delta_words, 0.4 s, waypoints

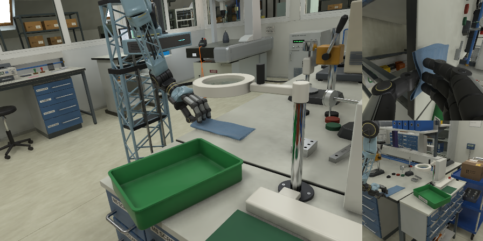R 44 381 1030, 58 60 -56, 43 -80 -41, 0, tips 0 -17 176, 30 9 177, 0 7 173, -30 8 177. Camera 407, -4 35 94, 99 11 0

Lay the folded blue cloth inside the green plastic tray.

R right 24 up 76 near 28 tipaway 18 tipleft 19 close 1t500502499i500500500m500495497r500501500
